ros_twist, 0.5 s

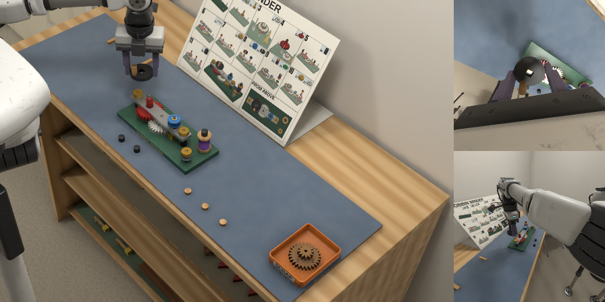R 667 99 135, 0 0 -100, 67 -75 0, 57. Base. Camera -184 -929 1235, 53 45 -72, 69 -72 5

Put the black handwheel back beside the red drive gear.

twist: {linear: {x: -0.036, y: -0.089, z: -0.007}, angular: {x: 0.00, y: 0.00, z: 0.00}}
gripper: {position: 0.053}
cmd_vel: {linear: {x: 0.000, y: 0.000}, angular: {z: 0.000}}
